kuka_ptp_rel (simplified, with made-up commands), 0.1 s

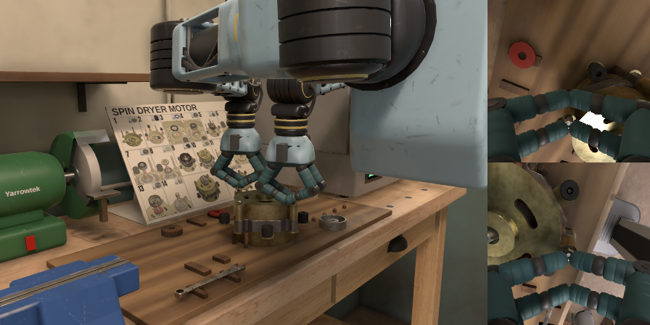R joints 89 31 -100 125 -97 82 78, 327 -53 95, 0 0 -100, -96 -29 0, 0, tips 19 -8 109, 19 8 109, -19 6 107, -19 -5 107. L joints 86 -6 -96 61 -91 84 -88, 484 -90 95, 0 0 -100, -90 -43 0, 0, tips 19 6 107, 19 -5 107, -19 -8 109, -19 8 109. Torso joints 763. Base. Camera -135 573 318, 67 -72 -18, -74 -68 0

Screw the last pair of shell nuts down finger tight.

R: PTP_REL {A1 0.01, A2 -0.07, A3 -0.01, A4 0.03, A5 0.00, A6 -0.02, A7 -0.56}
R: GRIP(0.0)
R: SET_index({index_x 0.0, index_y 1.1, index_z 1.4})
R: SET_middle({middle_x 0.0, middle_y 1.1, middle_z 1.4})
R: SET_ring({ring_x 0.0, ring_y -0.8, ring_z 0.9})
L: PTP_REL {A1 0.00, A2 -0.01, A3 0.00, A4 -0.04, A5 0.01, A6 0.04, A7 0.42}
L: SET_thumb({thumb_x 0.0, thumb_y 2.5, thumb_z 1.7})
L: SET_index({index_x 0.0, index_y -3.6, index_z 2.3})
L: SET_middle({middle_x 0.0, middle_y -3.0, middle_z 2.5})
L: SET_ring({ring_x 0.0, ring_y 3.0, ring_z 2.5})
